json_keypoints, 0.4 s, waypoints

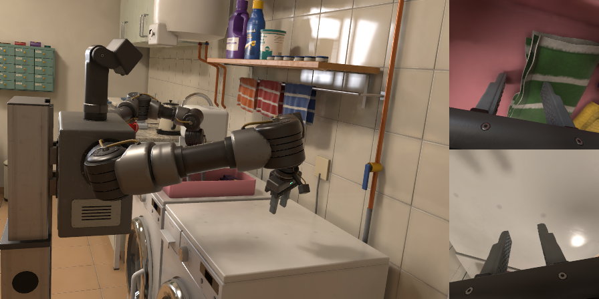R 590 -98 974, 12 39 -91, -88 -38 -28, 39. L 520 515 874, 11 0 -99, 99 2 11, 50. Base. Camera -50 -1242 1375, 36 92 -18, 93 -35 8
{"right": {"points": [575.1, -144.6, 1083.9, 615.6, -86.5, 982.6, 563.6, -108.9, 966.1]}, "left": {"points": [506.6, 514.8, 993.7, 554.8, 515.5, 878.4, 485.2, 513.9, 870.5]}, "base": [0.0, 0.0, 0.000]}

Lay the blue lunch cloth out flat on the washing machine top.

{"right": {"points": [575.1, -144.6, 1083.8, 615.6, -86.5, 982.5, 563.6, -108.9, 966.1]}, "left": {"points": [507.3, 514.0, 998.9, 554.7, 515.0, 883.2, 485.1, 513.4, 875.8]}}
